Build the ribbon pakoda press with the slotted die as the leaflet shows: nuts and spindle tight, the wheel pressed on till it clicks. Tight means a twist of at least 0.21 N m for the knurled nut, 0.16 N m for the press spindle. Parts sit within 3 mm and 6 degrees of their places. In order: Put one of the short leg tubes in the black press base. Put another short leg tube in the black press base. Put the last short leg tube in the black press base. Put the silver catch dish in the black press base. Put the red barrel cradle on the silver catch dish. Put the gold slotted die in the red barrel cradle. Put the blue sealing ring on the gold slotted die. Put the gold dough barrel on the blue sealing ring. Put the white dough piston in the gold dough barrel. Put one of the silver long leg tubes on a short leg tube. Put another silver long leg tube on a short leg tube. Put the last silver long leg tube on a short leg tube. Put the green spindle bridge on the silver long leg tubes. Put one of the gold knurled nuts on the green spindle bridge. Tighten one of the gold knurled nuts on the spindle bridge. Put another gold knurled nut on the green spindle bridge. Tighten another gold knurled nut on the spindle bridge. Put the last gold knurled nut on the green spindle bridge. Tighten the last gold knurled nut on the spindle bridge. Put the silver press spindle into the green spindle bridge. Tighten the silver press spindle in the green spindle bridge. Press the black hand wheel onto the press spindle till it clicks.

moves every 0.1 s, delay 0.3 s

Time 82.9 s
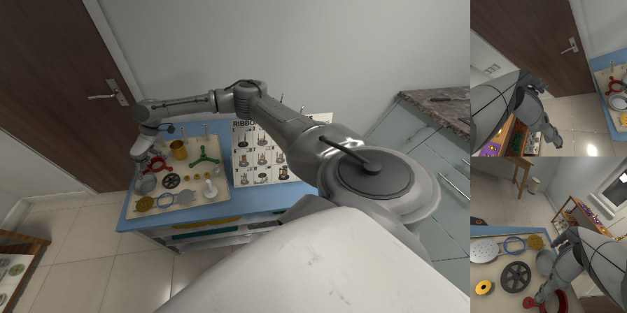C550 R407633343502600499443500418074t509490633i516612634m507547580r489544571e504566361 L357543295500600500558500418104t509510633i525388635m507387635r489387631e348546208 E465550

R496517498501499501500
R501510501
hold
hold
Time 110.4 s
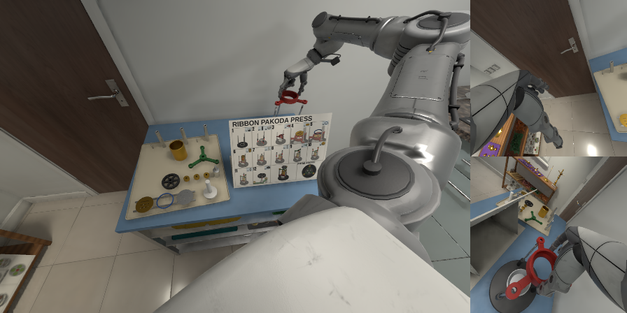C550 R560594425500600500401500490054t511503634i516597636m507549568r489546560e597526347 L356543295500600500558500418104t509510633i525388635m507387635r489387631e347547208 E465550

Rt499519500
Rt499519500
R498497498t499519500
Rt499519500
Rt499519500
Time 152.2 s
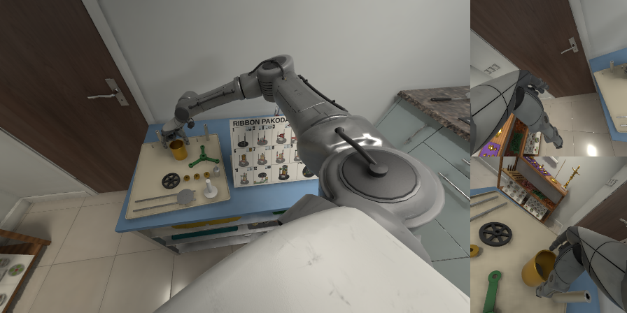C550 R426637383500600500402500481058t510500634i516602636m507547580r489544571e528552369 L357542295500600500558500418104t509510633i525388635m507387635r489387631e348546208 E465550

Rt501503500i500496500
hold
Ri500496500
Rt501503500i500496500
Ri500496500
Rt501503500i500496500
Rt501503500i500496500
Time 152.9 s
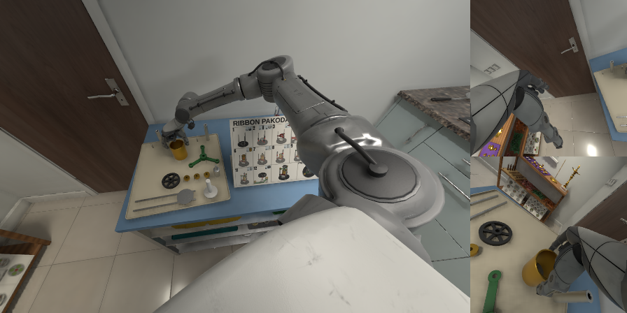C550 R426637383500600500402500481052t511503634i516597636m507547580r489544571e528552369 L357542295500600500558500418104t509510633i525388635m507387635r489387631e348546208 E465550

Ri500496500
Rt501503500i500496500
Rt501503500i500501500
hold
Ri500496500
Rt500512499i500486499m500500498r500500498
Rt501521498i502476497m500500496r500500497
Rt501524498i502475497r500500497
Rt501526497i502474496m500500497r500500497
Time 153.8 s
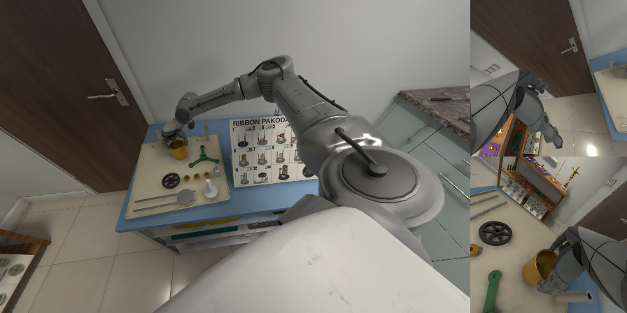C550 R426637383500600500402500481044t512509634i516591636m507547580r489544571e528552369 L357542295500600500558500418104t509510633i525388635m507387635r489387631e348546208 E465550

Rt502526497m500500497r500500497
Rt501526497m500500497r500500497
Rt501526497m500500497r500500497
Rt501526497m500500497r500501497
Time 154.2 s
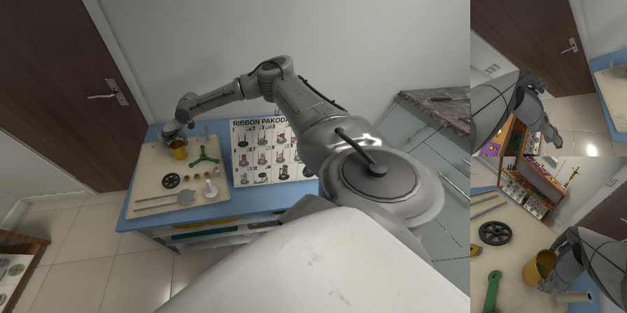C550 R426637383500600500402500481042t512510634i516590635m507547575r489544567e528552369 L357542295500600500558500418104t509510633i525388635m507387635r489387631e348546208 E465550

R501498499t501526497m500500497r500501497
Rt501526497m500500497r500501497
Rt501526497m500501497r500501498
Rt501526497
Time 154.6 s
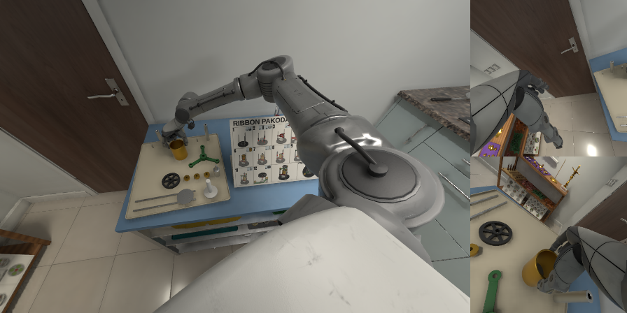C550 R426637383500600500402500481042t512510634i516590635m507547571r489545563e528552369 L357542295500600500558500418104t509510633i525388635m507387635r489387631e348546208 E465550

R502493499t501526497r500502499
R504485499t501526497m500501499
R512476502t501526496
R526471506t501526496
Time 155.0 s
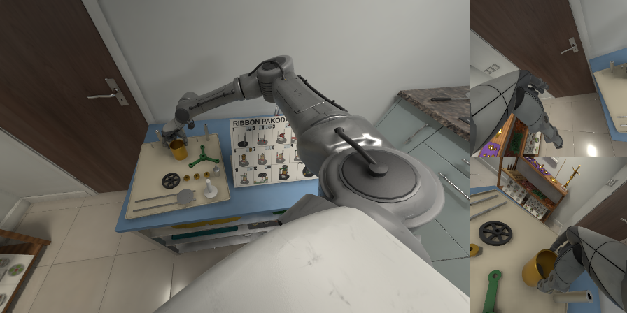C550 R426637383500600500402500481043t512510634i516590635m507548568r489546561e528551369 L357542295500600500558500418104t509510633i525388635m507387635r489387631e348546208 E465550

R539469511t501526496
R549468515t501525497e540481500
R556469516t501525497e546483497
R557469516t500525497e546484494
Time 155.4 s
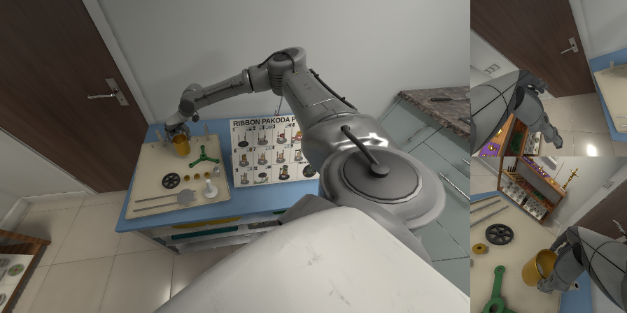C550 R435626386500600501402500481043t512510634i516590635m507549568r489547560e540545370 L357542295500600500558500418104t509510633i525388635m507387635r489387631e348546208 E465550

R558471516t500525497e545486491
R557470517t500525497e542486489
R558471517499500499500t500525497e538487488
R558471517t500525497e535489487
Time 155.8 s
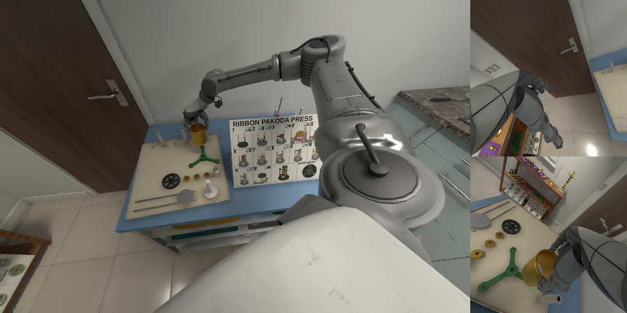C550 R459615393499600501402500481043t512510634i516590635m507549568r489547560e560537367 L357542295500600500558500418104t509510633i525388635m507387635r489387631e347546208 E465550

R558470517t500525497e533487485
R557470517t500526496e529487485
R557470516t500525496
R557470516499501499500t500525497
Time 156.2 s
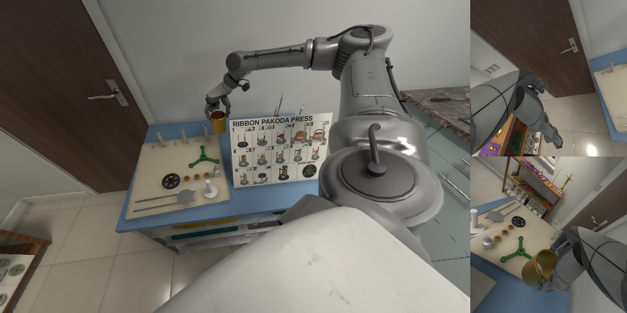C550 R483603401500600501402500482043t512510634i516590635m507549568r489547560e578531360 L356542295500600500558500418104t509510633i525388635m507387635r489387631e347546208 E465550

R558471516t500525497
R557470517t500525497
R557470517t500525497
R557470516t500526497e510491490
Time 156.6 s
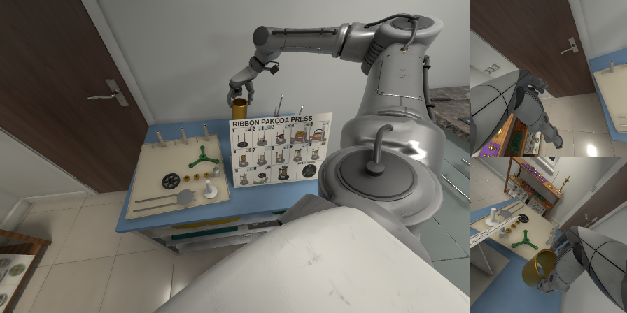C550 R507592408500600500402500482043t512510634i516590635m507549568r489547560e590527353 L356543295500600500558500418104t509510633i525388635m507387635r489387631e347547208 E465550

R558470516t500526497e507492492
R557470516t500525497e504495495
R558477517t500525496e500498498
R559486517t500526496
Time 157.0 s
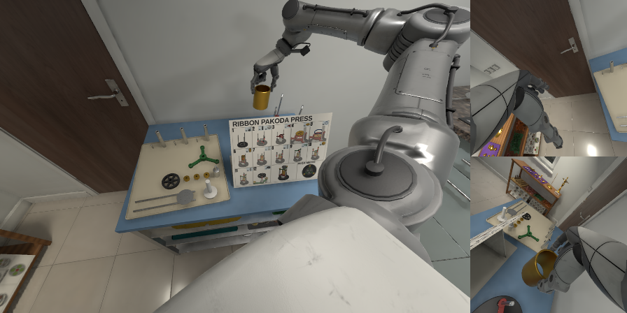C550 R532580416500600500402500482043t512510634i516590635m507549568r489547560e597523347 L356542295500600500558500418104t509510633i525388635m507387635r489387631e347546208 E465550

R551506514500501499500t500526497
R534533509t500525497
R518552504t500525497
R506558500t500526497
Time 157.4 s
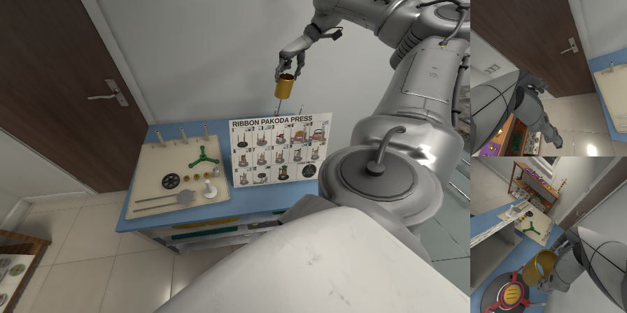C550 R555576423500600500401499483043t512510634i516590635m507549568r489547560e597523347 L356542295500600500558500418104t509510633i525388635m507387635r489387631e347547208 E465550

R501554498t500526497e494516509
R500544497t500526497
R500532497t500525496
R500522497t499525496
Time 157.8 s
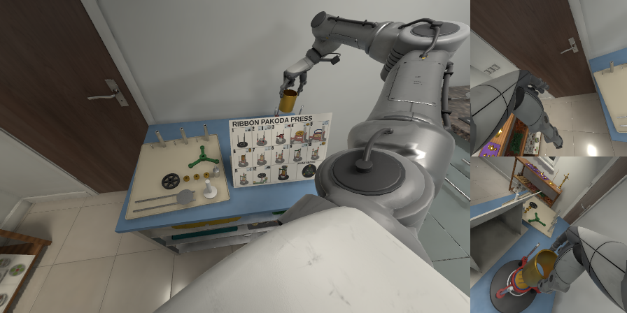C550 R560600424500600499401500483043t512510634i516590635m507549568r489547560e596531349 L356542295500600500558500418104t509510633i525388635m507387635r489387631e347547208 E465550

R500512498t499525496
R500503499t499525497
Rt499525497
Rt499525497i503474496
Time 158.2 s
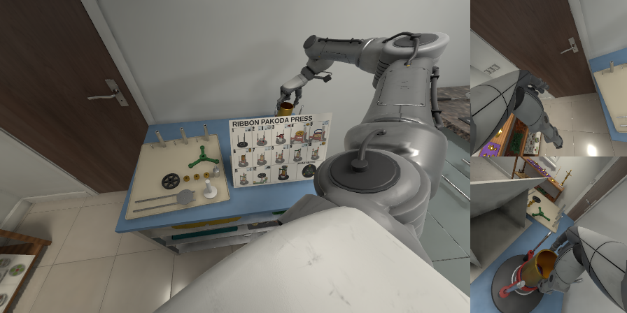C550 R560611424500600499401500483043t512510634i516590635m507549568r489547560e595535351 L356542295500600500558500418104t509510633i525388635m507387635r489387631e347546208 E465550

Rt499525497
Rt499526497
Rt499525497
R498497497t499525497
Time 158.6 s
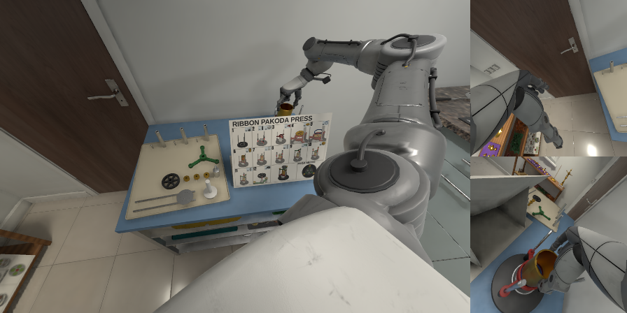C550 R560612424500600500401500483043t512510634i517590635m507549568r489547560e595535351 L356542295500600500558500418104t509510633i525388635m507387635r489387631e347546208 E465550

R498496497t499525497
Rt499526497
Rt499526497
Rt499526497
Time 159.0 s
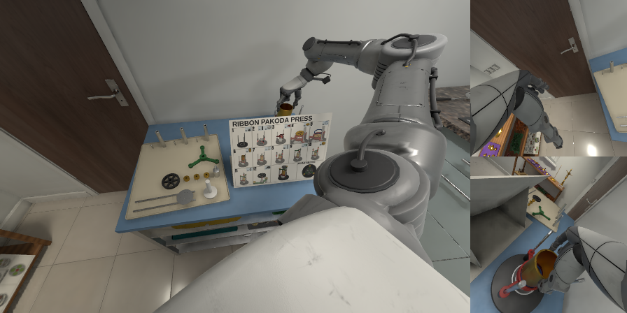C550 R560612424500600500401500483043t512510634i518590635m507549568r489547560e595535350 L356542295500600500558500418104t509510633i525388635m507387635r489387631e347546208 E465550

Rt500526497
R499500499t500525497
R499502500501500501500t500525497
R499503500t500526497
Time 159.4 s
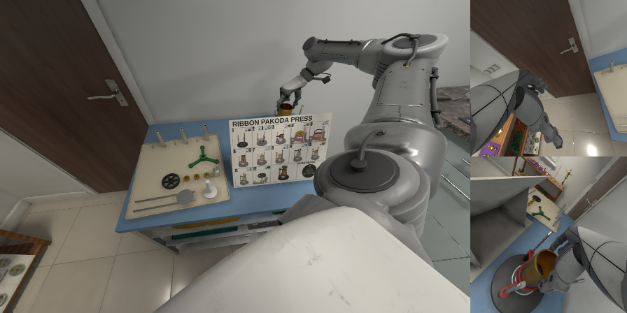C550 R560611424500600500401500483043t512510634i518590635m507549568r489547560e595535350 L356542295500600500558500418104t509510633i525388635m507387635r489387631e347546208 E465550

R499502499501500500500t500526497
R499502498t500526497
R500502498t500526497
R500502498t500525496
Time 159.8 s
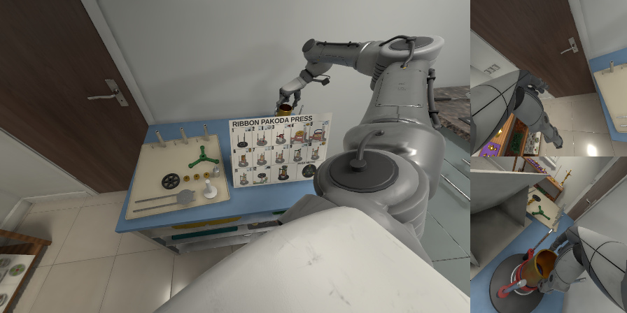C550 R559614425500600501401500483043t512510634i518590635m507549568r489547560e595536351 L356542295500600500558500418104t509510633i525388635m507387635r489387631e347546208 E465550

R500502499t500525496
R499502499t500526497
R499502498t500525497
R500501498t501525497
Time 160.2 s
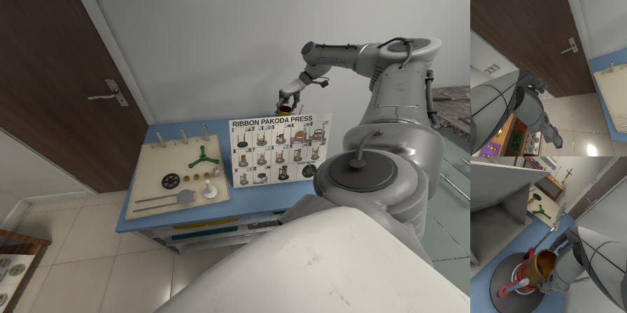C550 R560616425500600501401500483043t512510634i518590635m507549568r489547560e595537351 L356542295500600500558500418104t509510633i525388635m507387635r489387631e347546208 E465550

R500500498t501526497
Rt501526497
Rt501526497
Rt501526497i501475496
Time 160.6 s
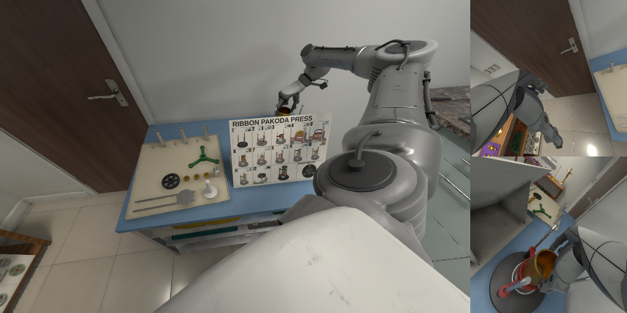C550 R559617425500600501401500483043t512510634i518590635m507549568r489547560e594538352 L356542295500600500558500418104t509510633i525388635m507387635r489387631e347546208 E465550

R500497499t501526497
Rt501526497
Rt501525497
Rt501525497
Rt501525497
R499499498t500514499i500486499
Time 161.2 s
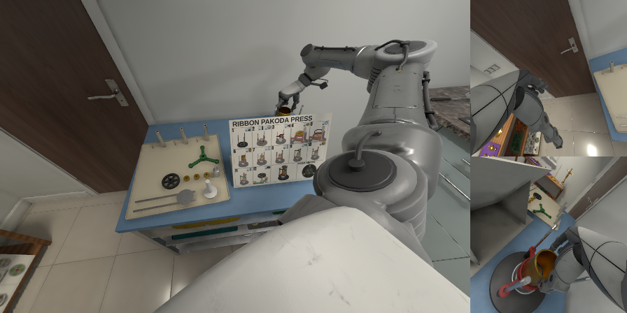C550 R559617425500600501401500483043t512510634i517590635m507549568r489547560e594538352 L356542295500600500558500418104t509510633i525388635m507387635r489387631e347547208 E465550

Rt500501500i500499500
Rt500499500i500501500
hold
Rt500499500i500501500
hold
Rt499496500i500504500
Rt499493500i500508500m500499505r500498505
Rt499494500m500499506r500497507
Rt499498500i499504500m500500506r500497507
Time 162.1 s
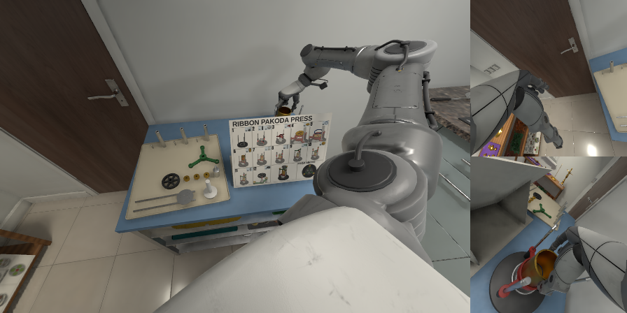C550 R559617425500600501401500483048t511507634i517593635m507549568r489547560e594538352 L356543295500600500558500418104t509510633i525388635m507387635r489387631e347547208 E465550

R500495498m500500507r500499506
R500486498
R500474498m500499505r500500503
R500463499
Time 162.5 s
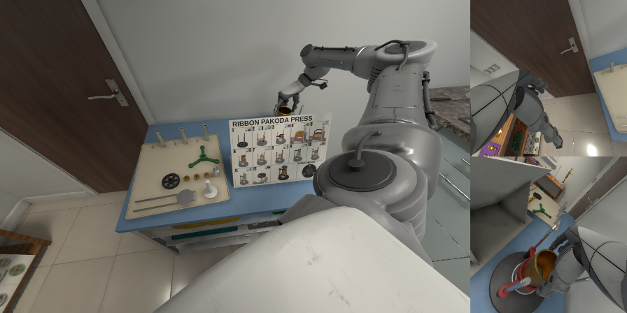C550 R559617425500600501401500483056t511502634i516600635m507548575r489544568e595538352 L356543295500600500558500418104t509510633i525388635m507387635r489387631e347546208 E465550

R499452498500499500500t500502500i500497500
R497443496t501506500i500494500
R490443489500497500500t501509500i500491500
R478451476500494500500t502511500i500489500
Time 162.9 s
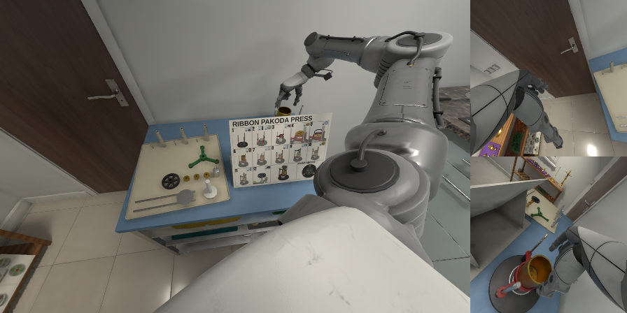C550 R559602425500600501402500483055t511502634i516599635m507547580r489544571e597532349 L356542295500600500558500418104t509510633i525388635m507387635r489387631e347547208 E465550

R467464464499493500500t502511500i500489500e510481486
R460480457499492500500t502510500i500489500
R456492454499490501500t501509500i500495500
R455500452499489501500t501507500i500495500
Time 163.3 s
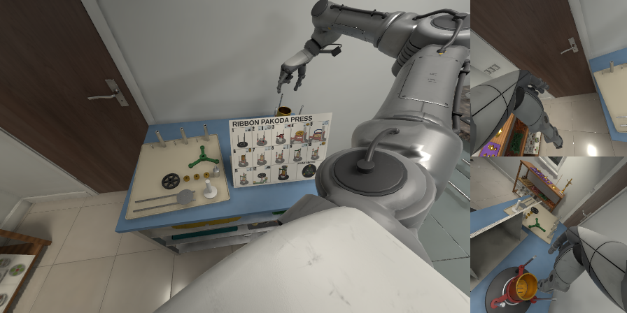C550 R551582416500600501403500476037t513514634i516587635m507547580r489544571e601524343 L356543295500600500558500418104t509510633i525388635m507387635r489387631e347547208 E465550

R455503452499488501500t500500499i501495499
R455504452499487501500t499496500i500499500
R454503452499487501500t500499500i500499500
R454503452499487501500i500499500
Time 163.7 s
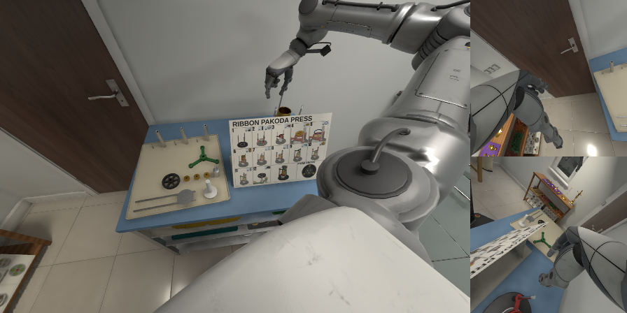C550 R532581397500600501408501461024t514523634i516579635m507547580r489544571e604521340 L356543296500600500558500418104t509510633i525388635m507387635r489387631e347547208 E465550

R454503451499487501500t501512498i501489498m500500498r500500498e486501513
R454503451499486501500t500502500i499499500m499500500r500500501e481501517
R455503452499486501500t500503500i500498500r500500501
R455504452499487501500t499497501i499505501
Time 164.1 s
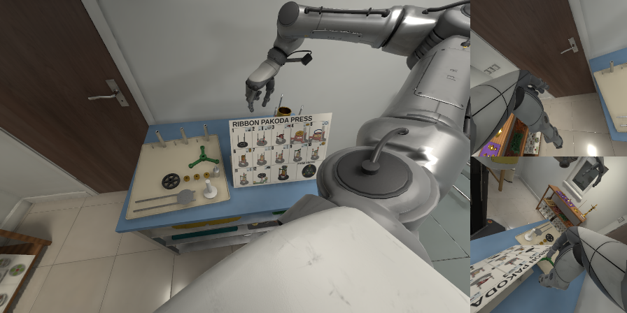C550 R513582377500600501417501444022t514523634i517576635m507547580r489544571e601521343 L356543296500600500558500418104t509510633i525388635m507387635r489387631e347547208 E465550

R454504452499488501500m500500501
R454503452499488501500
R455506452499489501500e458507526
R456512452499490501500i500501500e455507525
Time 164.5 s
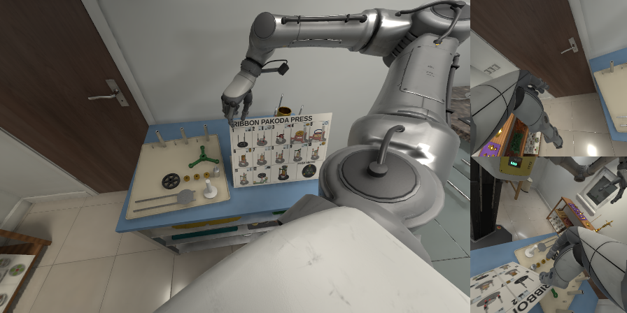C550 R494584357500600501430501429021t514524634i516576635m506547580r489544572e591523351 L356543296500600500558500418104t509510633i525388635m507387635r489387631e347547208 E465550

R460522456499491501500
R467536463500492501500
R477549474500494501500
R489556486499496501500e477530511
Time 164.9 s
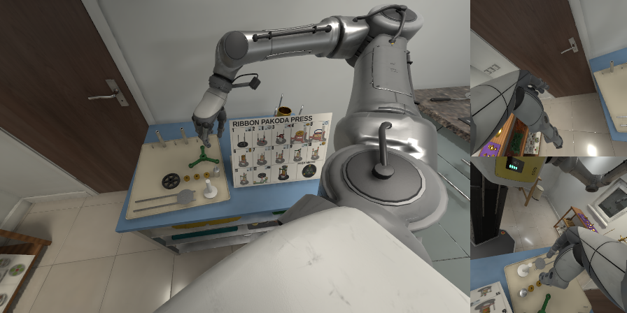C550 R476589338501600500441501419022t514524634i516578635m507547580r489544572e574526362 L356543296500600500558500418104t509510633i525388635m507387635r489387631e347547208 E465550

R497555494
R501548497
R501537498
R501527499
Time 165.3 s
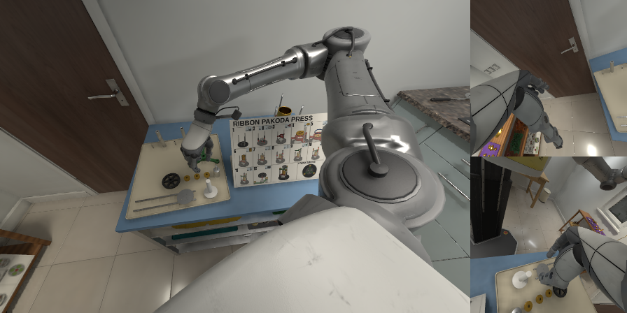C550 R469610331501600500446500416023t514524634i516578635m507547580r489544572e563537367 L356542295500600500558500418104t509510633i525388635m507387635r489387631e348546208 E465550

R501517499
hold
hold
hold
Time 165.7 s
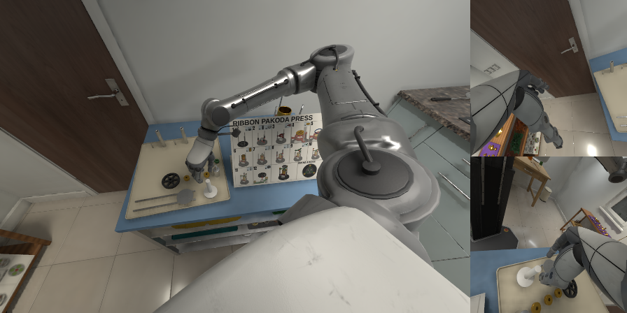C550 R469623331500600499446500416023t514524634i516578635m507547580r489544572e562545367 L356542295500600500558500418104t509510633i525388635m507387635r489387631e347546208 E465550

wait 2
R501501500
hold
R501500500
hold
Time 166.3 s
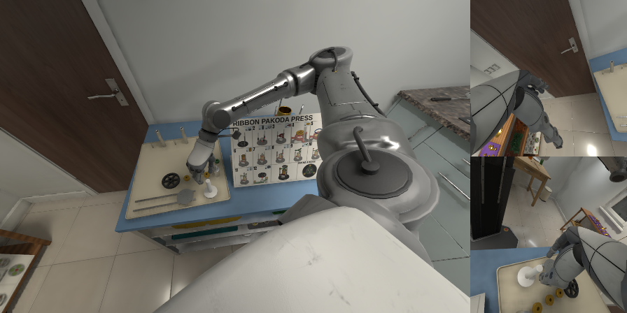C550 R469623331500600500446500416023t514524634i516578635m507547580r489544572e562545367 L356542295500600500558500418104t509510633i525388635m507387635r489387631e347546209 E465550

hold
R502508499
R502516498
R502519498
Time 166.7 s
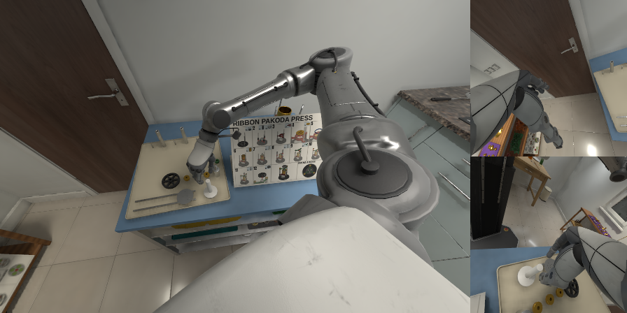C550 R469623331500600500446500416023t514524634i516578635m507547580r489544572e562545367 L356542295500600500558500418104t509510633i525388635m507387635r489387631e347546209 E465550

R502516499
R502510499
hold
hold
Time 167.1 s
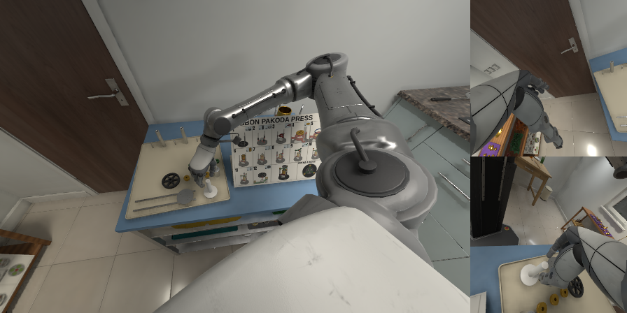C550 R470631331500600499446500416023t514524634i516578635m507547580r489544572e562550367 L356542295500600500558500418104t509510633i525388635m507387635r489387631e347546208 E465550

Rt500502500i500499500
Rt501505500i500496500
hold
Rt501504500i500495500
Rt501503500i500495500
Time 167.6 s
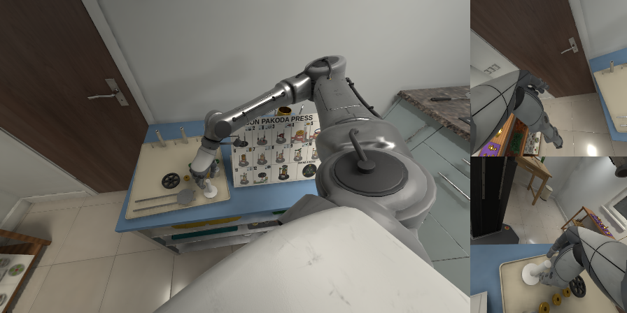C550 R470632331500600500446500416020t514525634i517577635m507547580r489544572e562550367 L356542295500600500558500418104t509510633i525388635m507387635r489387631e347546209 E465550

Rt501503500i500495500
Rt501503500i500495500
Rt501503500i500495500
Rt501503500i500495500
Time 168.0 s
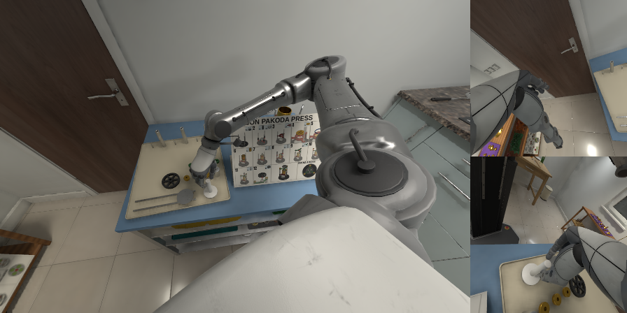C550 R470632331500600500446500416013t515530634i517571636m507547580r489544572e562550367 L356542295500600500558500418104t509510633i525388635m507387635r489387631e347546209 E465550

Rt500503500i500495500
Rt500503500i500494500
Rt500499500i500499499
Rt500506498i501493497m500500499r500500499
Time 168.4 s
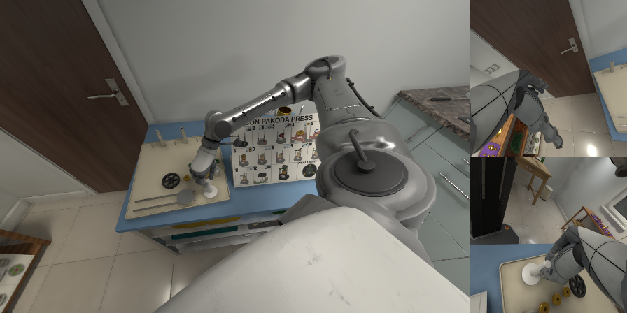C550 R470631331500600500446500416007t516533634i517566636m507547580r489544572e562550367 L356542295500600500558500418104t509510633i525388635m507387635r489387631e347546209 E465550

Rt501513496i502488495m500500496r500500497
Rt502518494i503484494
Rt501517495r500500497
Rt501516495m500500497r500500497
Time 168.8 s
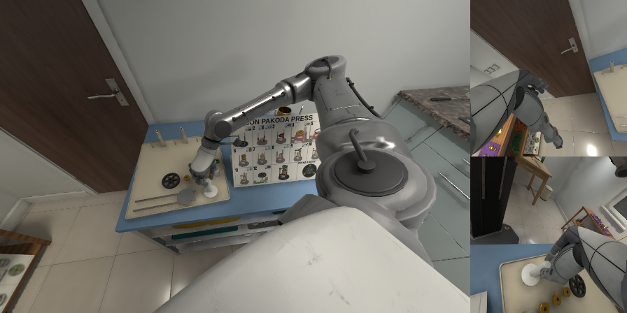C550 R470632331500600500446500416005t516534634i517563635m507547579r489544571e562550367 L356542295500600500558500418104t509510633i525388635m507387635r489387631e347546209 E465550

Rt501516496i502485495m500500497r500500497
Rt501516495m500500497r500500497
R501498499t501516495m500500497r500500497
R501489499t501516495m500500497r500501497e499490501
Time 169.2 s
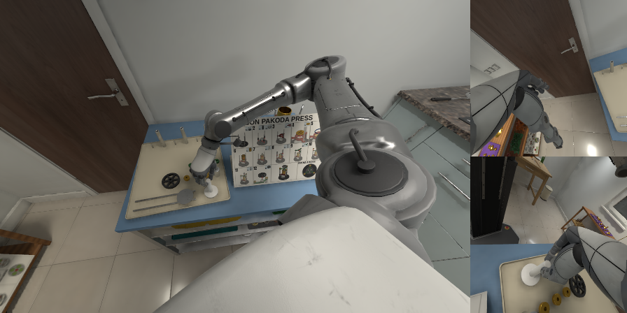C550 R470632331500600500446500416004t516535634i518563635m507547575r489544567e562550367 L356542295500600500558500418104t509510633i525388635m507387635r489387631e347546209 E465550

R500478499t501516495m500500497r500501497
R500465499t501515495m500500497
R501454499t501515495m500500497r500501498
R501444500t501516495m500501497
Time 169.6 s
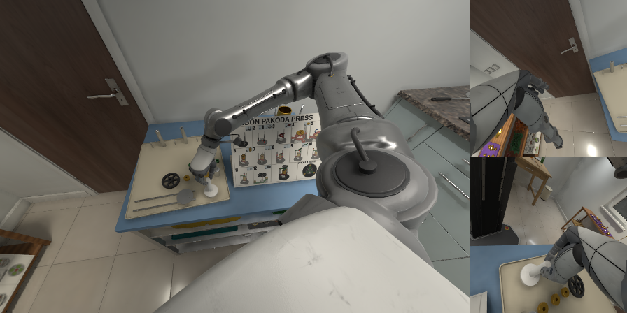C550 R470627330500600500446500416004t516535634i517563635m507547571r489545563e562546367 L356542295500600500558500418104t509510633i525388635m507387635r489387631e347546209 E465550

R501437500t501515495r500501499e504466496
R501433500t501515495r500501499e503465495
R500433500t501515495e503466494
R502434502t501515495
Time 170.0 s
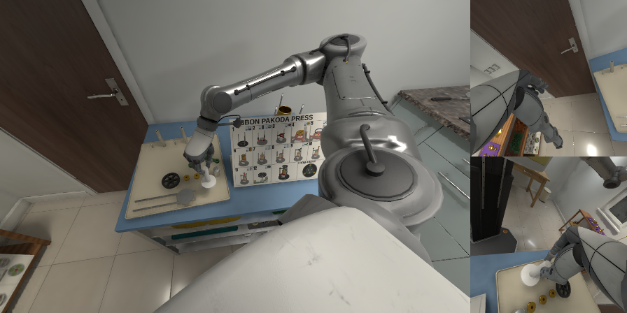C550 R470604331499600500446500416005t516535634i517563635m507548568r489546561e565534366 L356542295500600500558500418104t509510633i525388635m507387635r489387631e347546208 E465550

R506434506500502499500t501515495
R518443517500504499500t501515495
R531455530499506499500t501515495
R540470540499507500500t501515495e536491481
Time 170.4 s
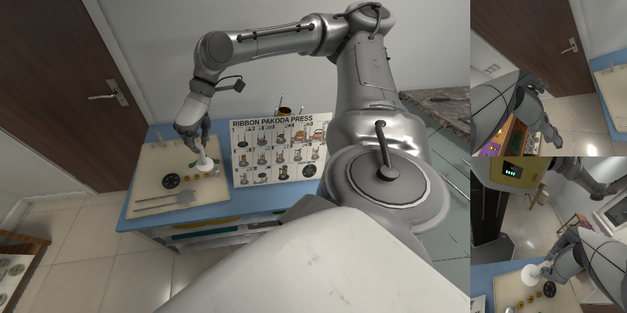C550 R471577332499600501445500416005t516535634i517563635m507548568r489546560e569521362 L356542295500600500558500418104t509510633i525388635m507387635r489387631e348546208 E465550

R545483546499508500500t501515495e537495480
R547491548500509499500t501515495e534499480
R547495549500509499500t501515495e529500481
R547496548500510499500t501515495
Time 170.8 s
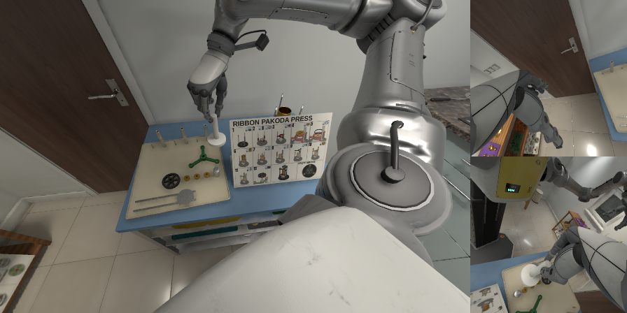C550 R486563348499600500437499422005t516535634i517563635m507548568r489546560e585517354 L356543295500600500558500418104t509510633i525388635m507387635r489387631e347547208 E465550

R547496548500511498500t501515495
R548496548501511498500t501515495
R548497548501511499500t501515495
R548497548501511499500t501515495
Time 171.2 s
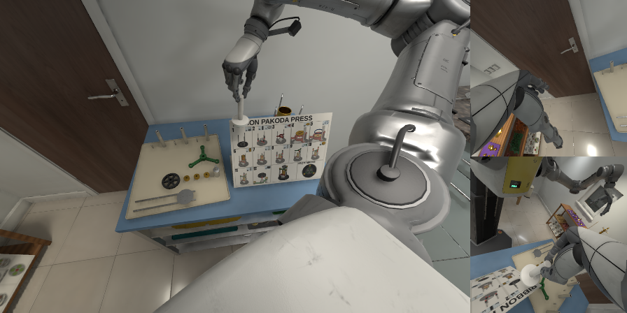C550 R505561368499600500427499432005t516535634i517563635m507548568r489546560e597517345 L356542296500600500558500418104t509510633i525388635m507387635r489387631e347546208 E465550

R548496548500511499500t501515495
R547496548500511498500t501515495
R547497548501510498500t501515495e494501506
R547498547501510499500t501515495e490501510
